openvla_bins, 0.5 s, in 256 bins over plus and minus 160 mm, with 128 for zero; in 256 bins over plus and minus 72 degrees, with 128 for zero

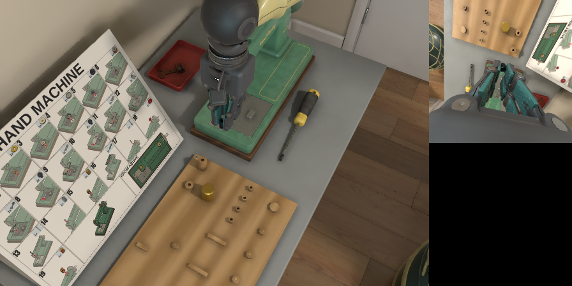R 22 -57 849, 0 58 82, -87 -40 29, 12. Base. Camera 840, -1 -57 -82

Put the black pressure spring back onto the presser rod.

139 28 113 128 127 127 19 128 128 128
